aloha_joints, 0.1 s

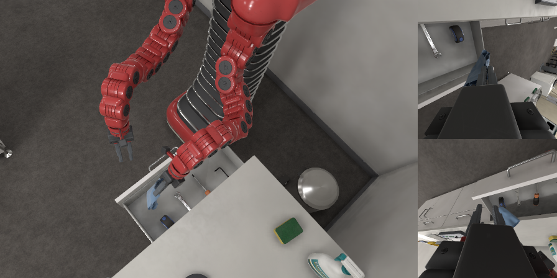R joints -36 22 8 16 21 -36 150, 678 181 296, 25 34 -91, -88 48 -6, 25. L joints 11 13 28 25 65 -32 90, 668 354 289, 59 -4 -80, 80 -4 60, 3. Torso joints 679. Camera 739 561 1395, -29 -21 -93, -75 66 9
[0.187, 0.222, 0.482, 0.443, 1.133, -0.566, 1.564, 0.04, -0.628, 0.383, 0.148, 0.282, 0.368, -0.628, 2.619, 0.31, 0.679]

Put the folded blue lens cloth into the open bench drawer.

[0.088, 0.208, 0.476, 0.409, 1.045, -0.528, 1.506, 0.06, -0.630, 0.385, 0.149, 0.279, 0.363, -0.626, 2.619, 0.31, 0.679]
